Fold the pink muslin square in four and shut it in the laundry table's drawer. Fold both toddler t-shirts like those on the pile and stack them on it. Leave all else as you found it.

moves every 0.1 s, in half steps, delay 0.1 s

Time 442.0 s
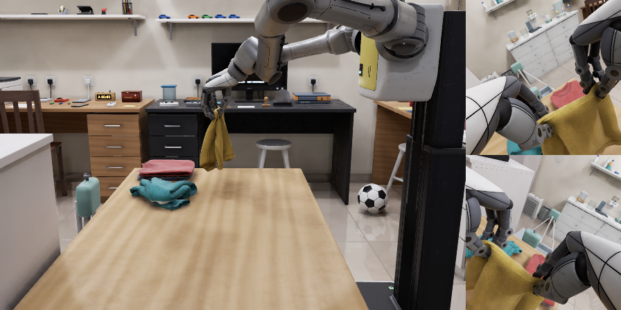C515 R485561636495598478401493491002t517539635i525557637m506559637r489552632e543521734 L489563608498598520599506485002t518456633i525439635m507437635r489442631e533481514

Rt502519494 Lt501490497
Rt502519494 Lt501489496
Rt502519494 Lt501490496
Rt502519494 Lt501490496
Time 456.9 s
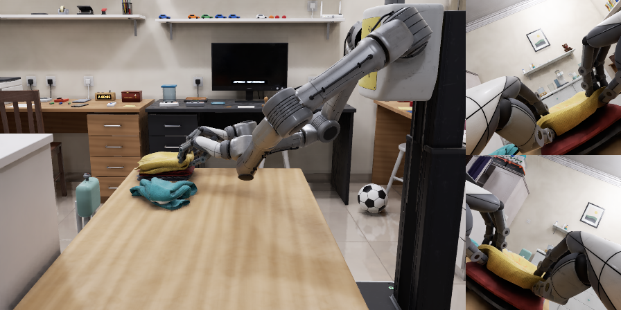C515 R461604658434570471429430492006t517539635i525561636m507562635r489561632e594591706 L462608629435570529571570491014t516464634i525434635m507434635r489434631e537551539

R494492501t499496499i499505499m499504500r500505500 L496494499t499505500i500496500m500496500r500495500
R497492500i500503500m500503500 L497494500t500502500i500498500m500498500r500498500
Rt499494500i500506501m500506500r500506500 Lt499505500i500495500m500495500r500495500
R501496498t499492500i500507501m500508500r500508500 L501496498t499507500i500493500m500493500r500493500
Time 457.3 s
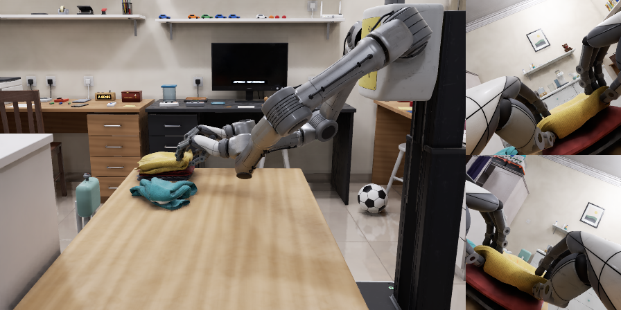C515 R459603658434570471429430492012t516537634i525565634m506565635r489565631e592590707 L461607629435570528571570491021t515468634i525431635m507431635r489430631e537551540

Rt498490500i500510501m500510500r500510500 Lt498509500i500490500m500490500r500490500
R504496498t500498500i500502500m500502500r500502500 L504498498t500501500i500499500m500499500r500499500
R507496498t500497500i500502500m500502500r500502500 L508498499t500501500i500499500m500499500r500499500
R514498498t500498500i500501500m500501500r500501500 L516496499t500501500i500499500m500499500r500499500
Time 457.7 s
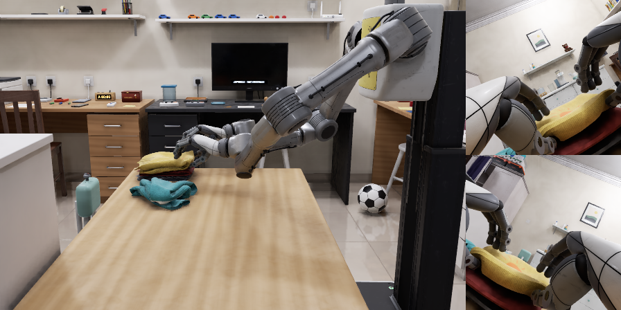C515 R459602658434570471429430492030t515528634i525574635m506574635r489574632e592590707 L461606629435570529571570491037t514476634i525423635m507423635r489422631e537551539

R523498500t499494500i500506500m500506500r500506500 L521496499t499506500i500494500m500493500r500494500
R528498499t500498500i500502500m500502500r500502500 L526498500t500502500i500498500m500498500r500498500e501500496
R531496499t499496500i500504500m500504500r500504500 L528498499t499504500i500496500m500497500r500497500
R531496499 L531496499t500502500i500498500
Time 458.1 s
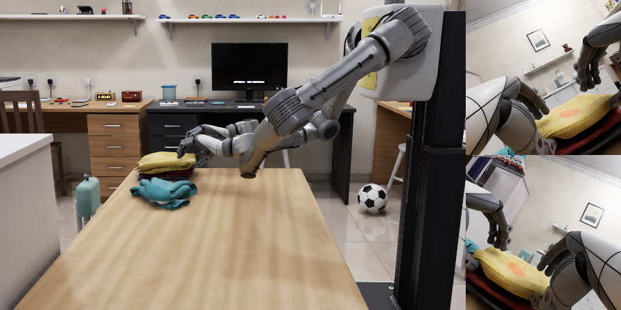C515 R463602658434570471429430492036t514524634i525577635m506577635r489578632e595590709 L465606629435570528571569491042t514478634i525420635m507420635r489419631e537551538

R528498499t499494500i500506500m500506500r500506500 L532496497t499504500i500496500m500496500r500496500
R527492498t499495500i500505500m500505500r500505500 L530492498
R527488498500498497500 L527490498500500497500
R528482497499498494500 L527484498499500494500e497488488
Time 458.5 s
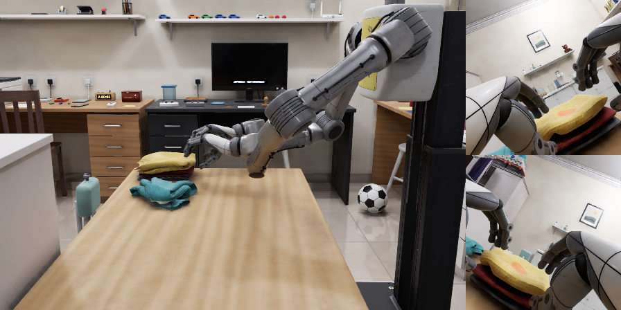C515 R469602658434570471429430493046t513520634i525582635m506582635r489583632e600591712 L471605629435570528571570491048t513481634i525417635m507417635r489416631e539552536

R526476495501500493500 L525476497499500492500
R526470492502500491500 L526470495497500490500
R525468491501500488500e467458558 L525466494499500489500
R521470493501500488500 L521468493500500490500
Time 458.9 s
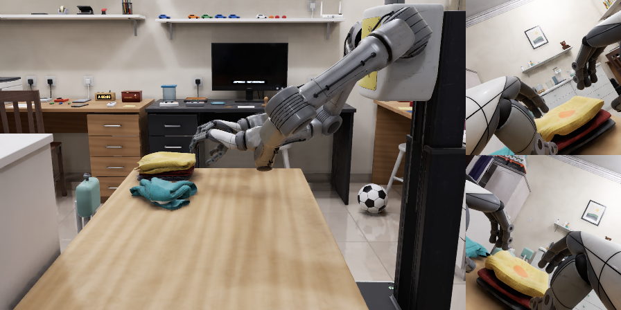C515 R475597657438573471426434492049t513518634i525583635m506584635r489584632e598585722 L476601628439574528575565490050t513482634i525416635m507416635r489416631e538549532

R516478495502500491500 L516476495499500492500
R512484497502500494500 L512484497
hold
hold
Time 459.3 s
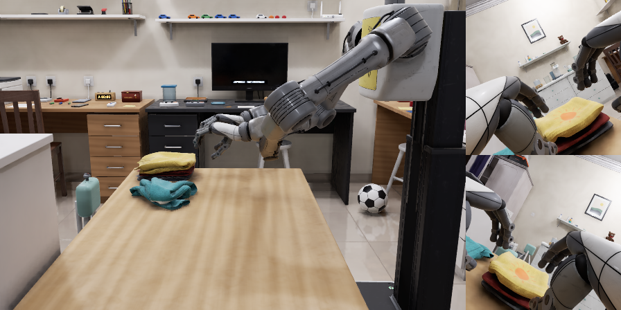C515 R478593656443577472421439492049t513518634i525583635m506584635r489584632e594579730 L480596627444578527579560490050t513482634i525416635m507416635r489416631e538546529

R501498498
hold
R499494494501496498500 L506494489500502500500
R491486488504492498500 L514486473500504500500e501480470
R486478482507488498500t500501500i500499500m500499500r500499500 L519478456497506500500
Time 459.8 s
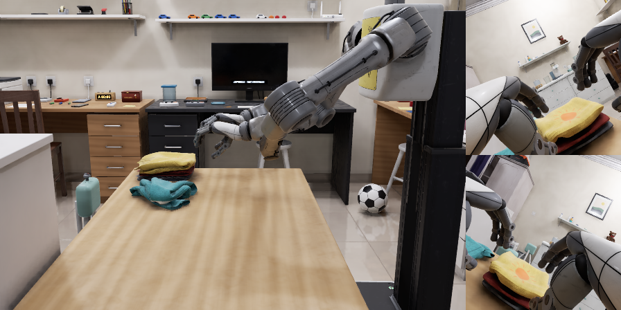C515 R478593656444578472421439491049t513518634i525583635m506584635r489584632e593578731 L480596627444578527579560489050t513482634i525416635m507416635r489416631e538546528

R484472478508486496500 L522470446496508502500
R482466474509484495500 L522464439496508502500
R482464471511482493500 L524464433494510501500e518452431
R479466471512482494500t500502500i500499500r500499500 L524464427494510501500e522442426
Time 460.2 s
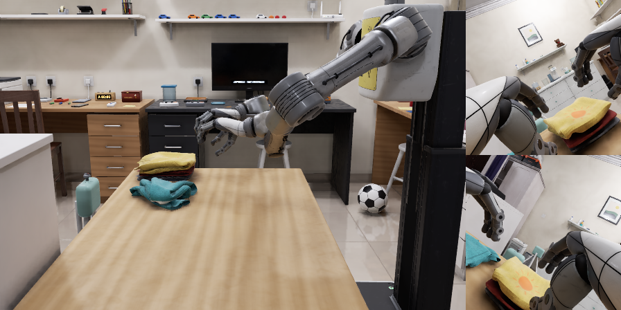C515 R474588651449581471421442480047t513519634i525583635m506583635r489583632e582570735 L485590616445578528578561484050t513482634i525416635m507416635r489416631e540539516

R479470468512480494500t500501500m500499500 L522464426496510502500e528442425
R477476464512480494500t500502500 L521466428496512502500
R476482466512480497500t500506500i500497500m500498500 L521470430496512499500
R474488462514478498500t500501500i500499500m501500500r500499500 L520472432496512499500e542444436
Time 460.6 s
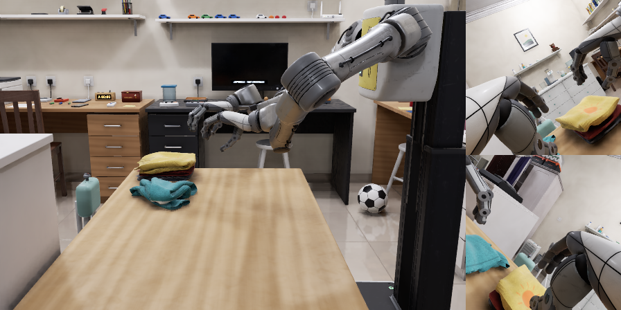C515 R470583644456585472423448464045t514520634i525582635m506582635r489582632e567557737 L489583601446579529575561476050t513482634i525416635m507416635r489416631e546528500

R472494458513478500500m500499500 L519474436497512500500
R466498453514476501500r500499500 L516476437497514500500
R462506448514474501500 L516476434496514499500
R459508442516474502500i500499500m500499500r500499500 L516476431496516499500e559446447
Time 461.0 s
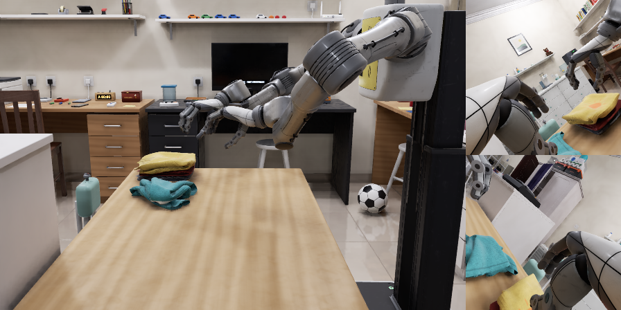C515 R463582634461588474430453446043t514521634i525581635m506581635r489581632e555547733 L493578587448580532573560467050t513482634i525416635m507416635r489416631e557517487

R458510440516472502500t500501500 L516478431498516499500e558448454
R458512440516472502500t500502500r500499500 L517478430498518499500
R461514442516474502500t500506499i500497499m500499500 L517478430498518499500
R470510457513482503500t500501500i500499500 L511484443498514499500
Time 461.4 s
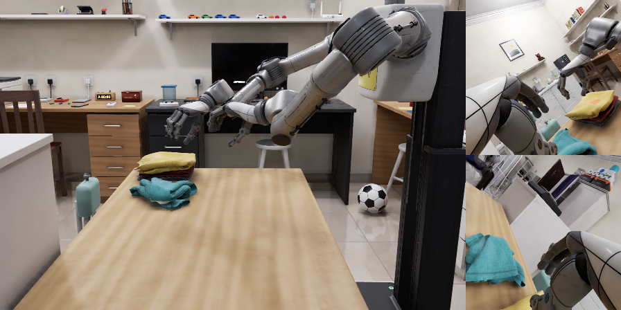C515 R454585621464591477443460428042t514522634i525580635m506580635r489581632e541535721 L496573572453580536568559458050t513482634i525416635m507416635r489416631e570506476

R488502480506492502500t500499500e479480468 L507494472498508499500e536512483
Re493490489 Le529540489
Le522548494
Le522546494
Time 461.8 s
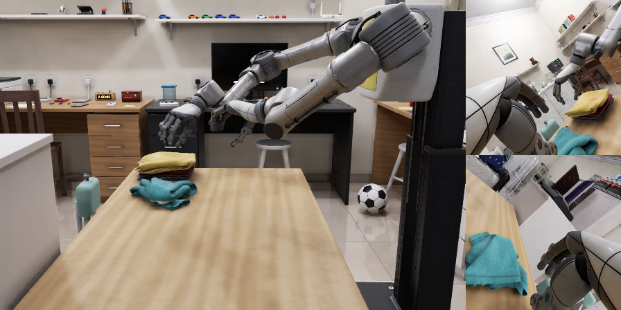C515 R450587615465591480450464421040t514523634i525579635m506579635r489580632e535529714 L498571564455581538566559452050t513482634i525416635m507416635r489416631e580507471

Le524550496
Le525552497
Le523552500
Le522550502
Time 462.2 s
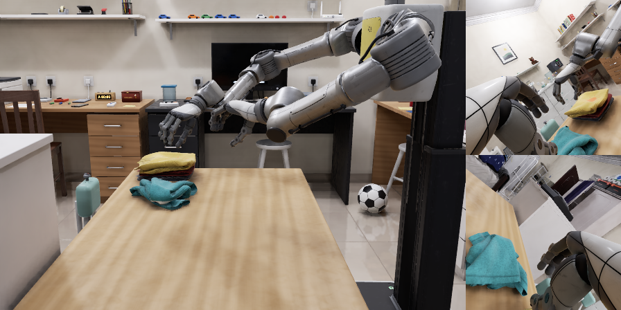C515 R450587615465591480450463421040t514523634i525579635m506579635r489580632e535529714 L498571564456581538566558452050t513482634i525416635m507416635r489416631e585516470

Rr500499500 L503498502e519542502
R494504488503494500500 L505492484499504502500e540554501
R485514471508486503500 L508484458497512500500
R480520461509482505500 L511482437497516500500
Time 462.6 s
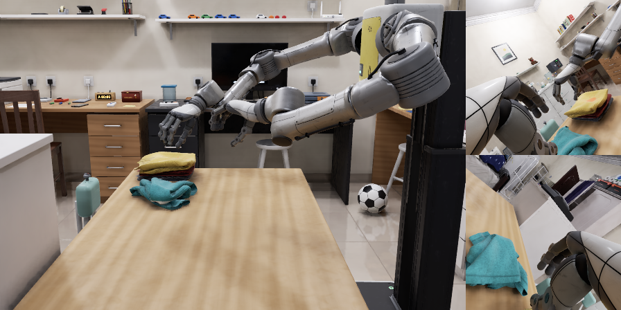C515 R450587614465592480451464420040t514523634i525579635m506579635r489580632e534528712 L498571563456581538565558451050t513482634i525416635m507416635r489416631e592525470

R483524464509482505500 L513482431497514500500
R486528469509484505500 L514482440497514500500
R490536474509486505500 L512484449497514500500
R491540475508488506500 L509486456500514500500
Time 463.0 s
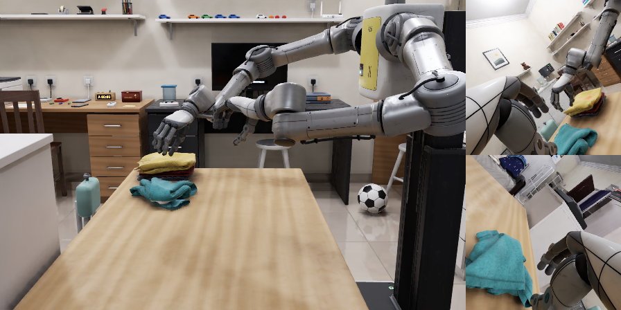C515 R446593605465592482463469412040t514523634i525579635m506579635r489579632e529525700 L500567550461582541559557443050t513482634i525416635m507416635r489416631e607537470

R494538475505488506500 L506486459500512500500
R496534479506490505500 L507488465498510499500e506508502
R497526485505494504500 L508490473498508499500
R498514493502496504500 L507494485
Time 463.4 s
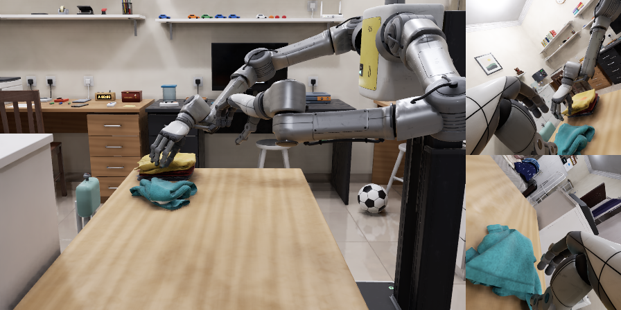C515 R444602600463592483473472408040t514523634i525579635m506579635r489579632e528528690 L502564540464582544554557437050t513482634i525416635m507416635r489416631e611540471

R503504500
R503498502500500500500
R503498502
hold
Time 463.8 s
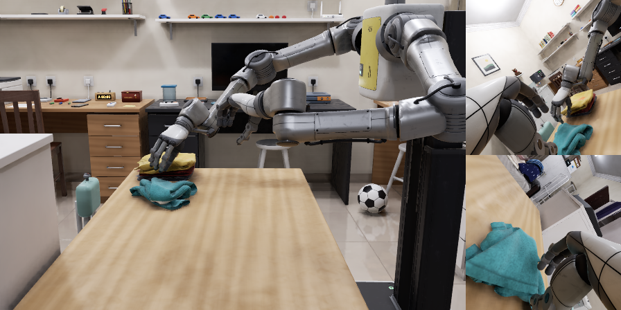C515 R444604599462591483475473407040t514523634i525579635m506579635r489579632e528529687 L503564538466583545553556436050t513482634i525416635m507416635r489416631e611540471

hold
hold
R505498504
R505498506 L502498504
hold
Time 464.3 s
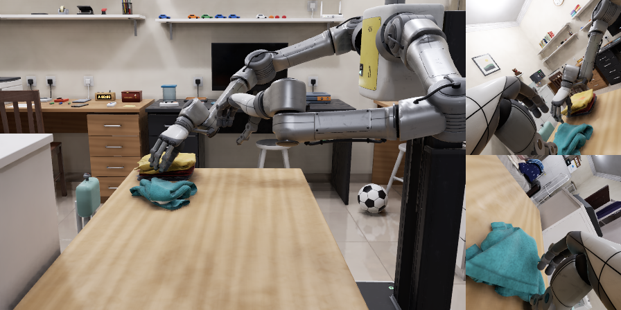C515 R444604599463591483475473407040t514523634i525579635m506579635r489579632e528529687 L503564538466583545553556436050t513482634i525416635m507416635r489416631e611540471

L502498504
hold
hold
R497508500
R491518498
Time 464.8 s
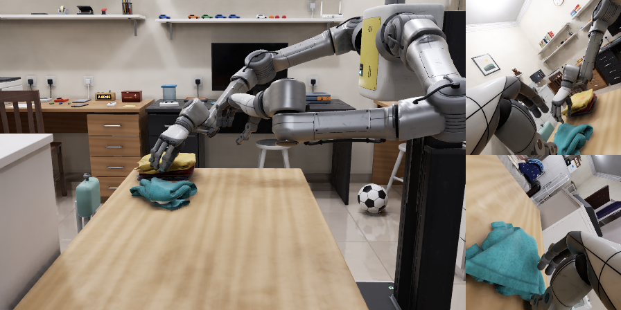C515 R444604599463591483475473407040t514523634i525579635m506579635r489579632e528529688 L502564538466583545553556436050t513482634i525416635m507416635r489416631e611540471

R490526497
R490528497
R492524497
R494514498
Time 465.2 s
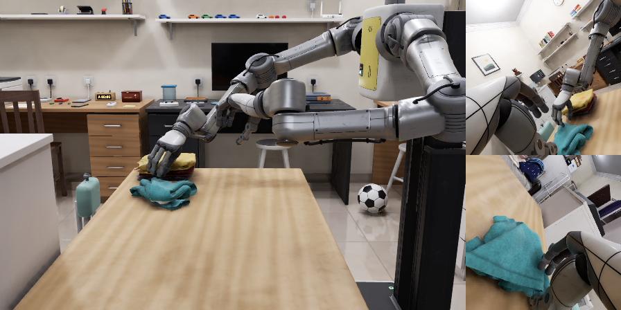C515 R441610598463591483475473407040t514523634i525579635m506579635r489579632e529533681 L502564538466583544553556436050t513482634i525416635m507416635r489416631e611540471

R498504499
Rt500501500i500498500m500499500r500498500
Ri500499500m500501500r500496500
R503498500t500505500i500497500m500499500r500495500
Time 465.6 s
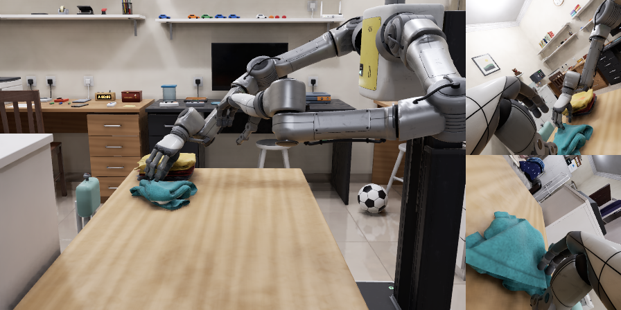C515 R440612597463591483475473407040t514523634i525578635m506579635r489579632e529535677 L502564538466583545553556436050t513482634i525416635m507416635r489416631e611540471

R502498497t500501500i500499500r500499500
R504498495t500503500i500496500m500495500r500497500
R505498496t501504500i500495500m500492500r500494500
R505498496t501505500i500494500m500495500r500494500
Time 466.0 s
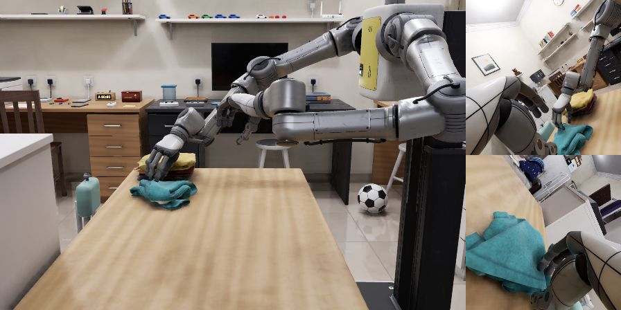C515 R440612597463591483475473407035t514525634i525576635m506577635r489575632e529535676 L502564538466583545553556436050t513482634i525416635m507416635r489416631e611540471

R504498498t501508500i500495500m500495500r500494500
R504498498t501504500i500495500m500495500r500494500
R504498498t501506500i500495500m500491500r500494500
R504496498t500503500i500495500m500495500
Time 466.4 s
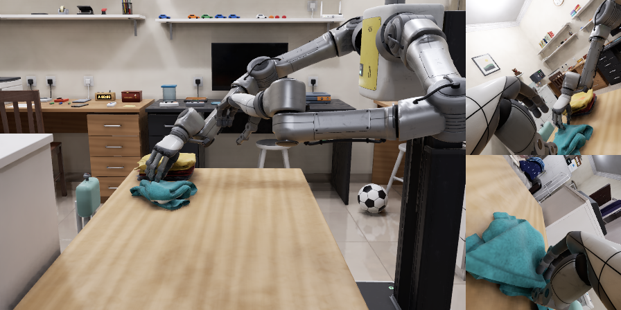C515 R440612596463591483475473407020t516533634i525569635m506570635r489567632e530536675 L502564539466583545553556436050t513482634i525416635m507416635r489416631e611540471

Rt501503500i500495500m500495500
Rt501503500i500494500m500496500r500497500
Rt501504500i500494500m500495500r500494500
Ri500494500m500495500
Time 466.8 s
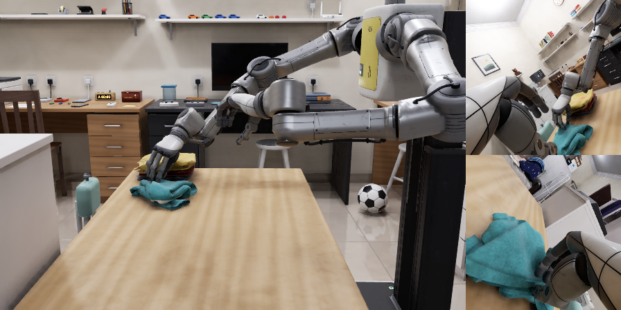C515 R440612595463591483475473407010t516536634i525563636m506563635r489563632e530536675 L502564538466583545553556436050t513482634i525416635m507416635r489416631e611540471

Rt501504500i500494499m500495500r500494500
Rt501504500i500494499m500495500r500494500
Rt501504500i500494499m500495500r500494500
R504496501t501504500m500495500
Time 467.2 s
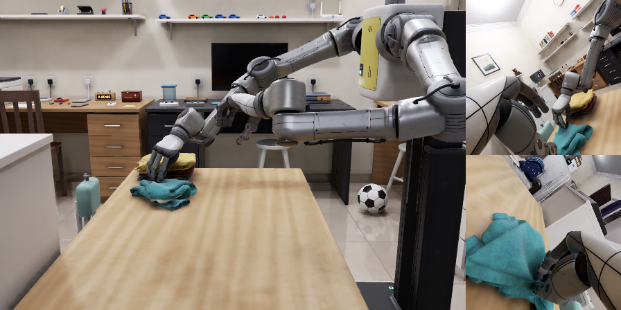C515 R440612595463591483475473407000t517540634i525556635m506556635r489555632e530536675 L502564538466583545553556436050t513482634i525416635m507416635r489416631e611540471

R506490499t501505500m500496500
R506484499t501506500
R507474501t501508499
R508468499t501508497i498495498m500496498
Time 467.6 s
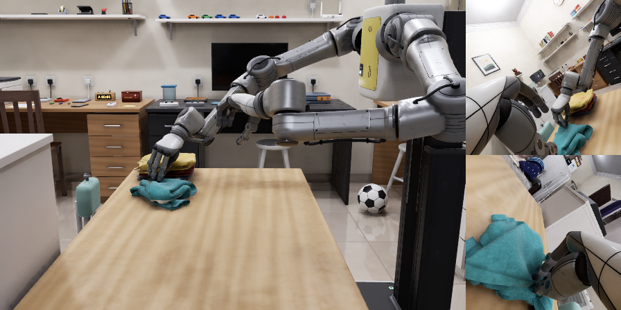C515 R440610595462591483475473407000t517541636i526554636m506553636r489551632e529534676 L502564538466583545553556436050t513482634i525416635m507416635r489416631e611540471

R508464499t502514495i497492497m500495497
R508464496t502519493i497489496m499493496
R505468496t502519494m499494497
R506476495t502518494
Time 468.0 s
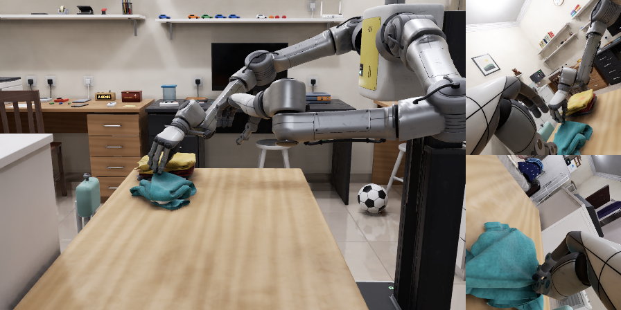C515 R441604594462591484474473407000t517542635i526554636m507552636r489551632e527529680 L502564539466583545553556436050t513482634i525416635m507416635r489416631e611540471

R506484499t502518494
Rt502517493i496490496
Rt502517493
Rt502517493
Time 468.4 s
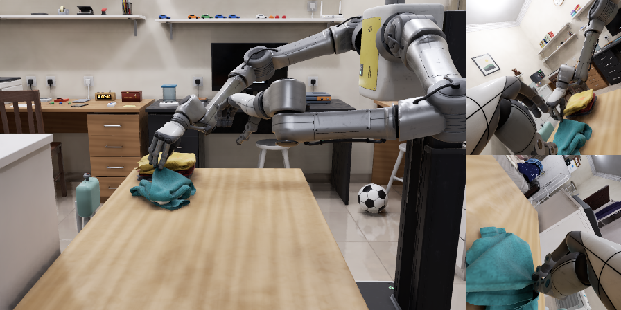C515 R441600593462591484475473407000t517543635i526554636m506552636r489551632e526526681 L502564538466583545553556436050t513482634i525416635m507416635r489416631e611540471

Rt502517494
Rt502518494
Rt502518494
R503490500t502518494 L503496502
R505480496497502500500t502517494 L505494504
R508470493496502499500t502517494 L506492502500502503500
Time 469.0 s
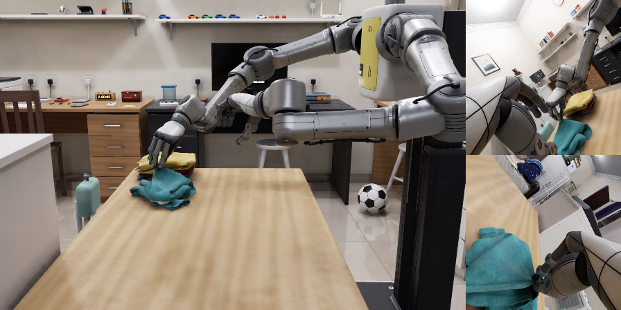C515 R441599593462591483474473407000t517543635i526554636m506551636r489551632e526526681 L503564539466583545553556436050t513482634i525416635m507416635r489416631e611540471

R509464492494502498500t502517494 L506490502502502504500
R509458489494502498500t502517494 L506490502
R509454489494502498500t502517494 L506490502503500502500
R509452489491502498500t502517494 L507488501503502502500
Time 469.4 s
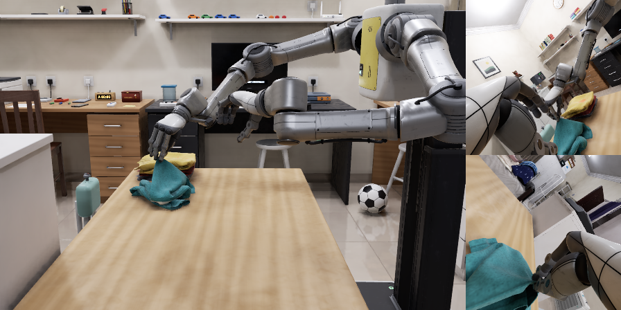C515 R443592590463591480472469409000t517543635i526554636m506551636r489551632e526523684 L503562539464582546551558437050t513482634i525416635m507416635r489416631e612540471

R510452490491502498500t502517494 L507488501503502502500
R512452494491502498500t502517494 L509488502503502502500
R514450495491504498500t502517494 L508488503503502502500
R514448498491504498500t502517494 L508486503503502502500
